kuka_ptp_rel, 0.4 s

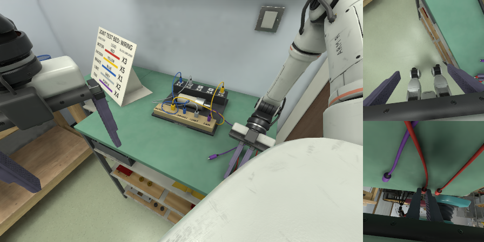R joints -47 131 -32 108 -162 -62 6, 208 -320 21, -18 80 -57, -97 -23 0, 13. L joints 112 12 -85 96 -68 97 -94, 373 -10 244, 0 0 -100, 0 -100 0, 128. Torso joints 357. Base. Head -40 44. Camera 133 -53 490, 55 -47 -69, -65 -76 0

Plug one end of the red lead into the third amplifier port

R: PTP_REL {A1 19.90, A2 3.81, A3 -13.57, A4 6.15, A5 4.41, A6 1.84, A7 -7.30}
R: GRIP(0.0)
L: PTP_REL {A1 0.02, A2 -0.06, A3 0.01, A4 -0.08, A5 0.02, A6 0.03, A7 -0.01}
